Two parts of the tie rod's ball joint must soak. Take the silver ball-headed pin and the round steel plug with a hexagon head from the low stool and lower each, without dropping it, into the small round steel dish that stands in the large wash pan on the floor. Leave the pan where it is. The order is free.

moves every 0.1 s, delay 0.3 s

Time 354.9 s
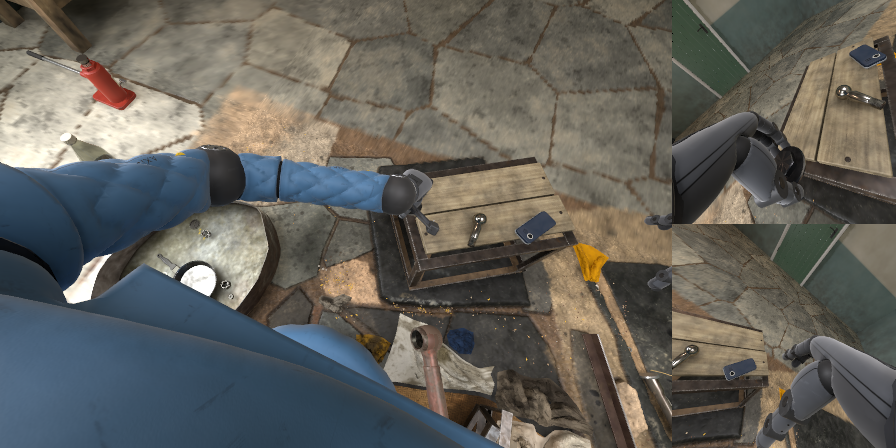C569 R636613282500600500546500589096t517488622i529606624m506606625r487540567e629552182 L542657324504600500445502416048t517491624i526425625m506427625r486457556e449593304

R482515510501517500500t500509502i500497501m500496500r500501498 L448510491498483500500e464508487
R482515509501517500500t500502501i500496501r500501500 L449509492498483499500e465505486
R482514509501517500500t500508501i500495501m500497500r500500499 L449509492498483499500t500482499e466503486
R481514510501518500500t500500499i500499500m500498500r500500501 L449509491498483500500e467501486
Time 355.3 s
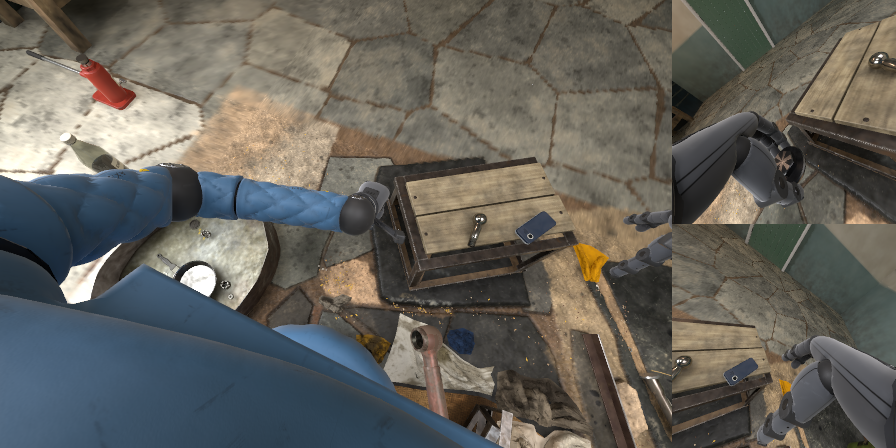C568 R626616284499600502566499575093t517494624i529604624m506603625r487540567e622560186 L516658318506600498468500405048t517491624i526425625m506427625r486457556e428593298

R480515511501518500500t500502499i500497499m500495500 L450508492498483500500e469500486
R481515511501517500500i500497499e491516529 L451509492498483499500e470498486
R482515511501517500500t500502500i500496500m500495500e500499534 L451510491498483499500e471496486
R483514512501517500500t500504500m500498500e500496536 L450509489498483500500e471494486
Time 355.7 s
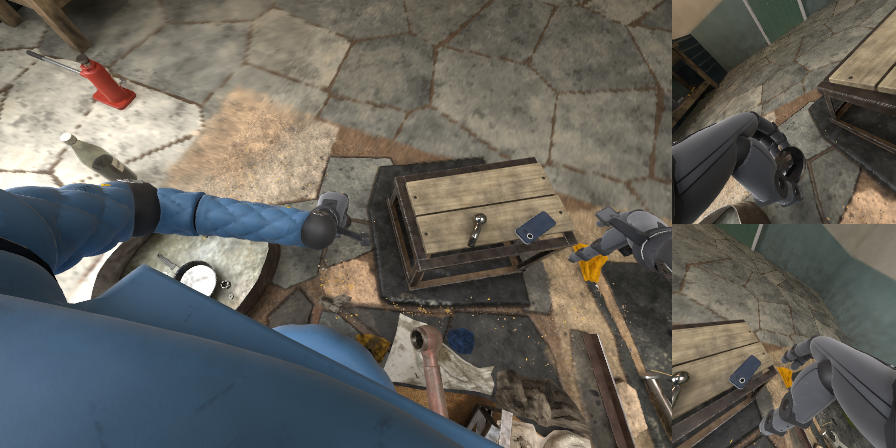C569 R622627291499600503584499555084t517498624i528599625m506599624r487540567e620577198 L497667315508600497495497400048t516491624i526425625m506427625r486457556e416598292

R483514511501517500500t500511501i500496501m500495500r500500498e494501535 L449508488498483500500e471493486
R482514510501517500500t500502500i500498500m500498500r500499500e490506533 L449509489498483499500e472491486
R482514509501517500500t500502500i500497500m500495500e486510531 L449510490498483499500e473490487
R482515508501517500500i500497499m500497500r500500501e482512529 L450510489498483500500e475488488
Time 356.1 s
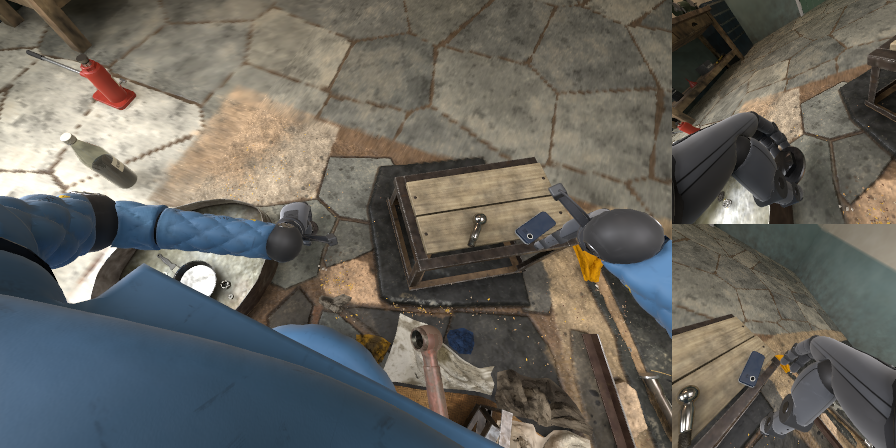C569 R614635296500600505595498531075t517502624i528595625m506594625r487541567e619577212 L475671311510599496521494402048t516491624i526425625m506427625r486457556e402595285

R482515509501517501500t500503500i500497500m500495500e479512528 L449509488499483500500e477487489
R481515510501517501500i500496500m500497500e479510528 L449508489499483499500t502482498e478485490
R481514510501517500500t500505500m500497500r500500499e479508529 L450508491498483499500e479485492
R482514510501517500500t500514499i499493500m500493499r500500497e478506529 L451507491498483500500e482485494
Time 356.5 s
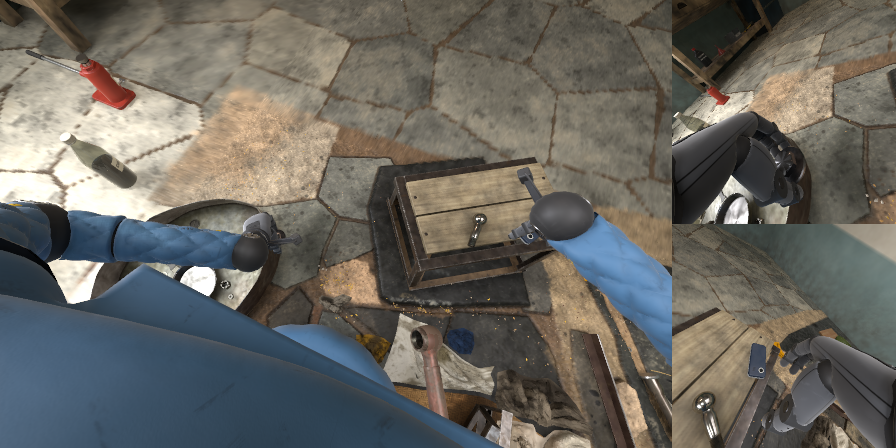C568 R603637298501600506600498504069t517505624i528590625m506589625r487540567e608577222 L449672305512599496545491411048t516491624i526425625m506427625r486457556e386586279

R483515510501517500500t500502500i500497500m500496500r500500501e477504529 L451507491498483500500
R484514511501517500500t499500500i500496500r500500501e477502528 L451508490498483499500
R485513509501515501500t500501500m500498500r500500501e478501525 L450508490498483500500
R489509507501511501500t500499500m500499500e483499519 L451508489498483500500
